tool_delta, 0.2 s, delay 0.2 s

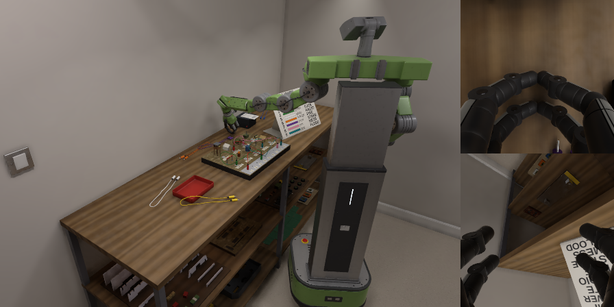R 766 793 1976, -6 82 57, -100 0 -9, 90, tips 18 -53 147, 18 53 147, -18 53 147, -18 -53 147. L 18 900 2052, 24 92 30, 79 0 -62, 0, tips 19 6 146, 18 -6 146, -18 -6 146, -18 6 146. Base. Camera 921, 0 47 89, 100 0 0

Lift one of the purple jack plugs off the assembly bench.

R500500500500500500501t500500500i500501500m500501500r500499499 L479520493500500500517t500511500i500490500m500487501r500514501 B500500500
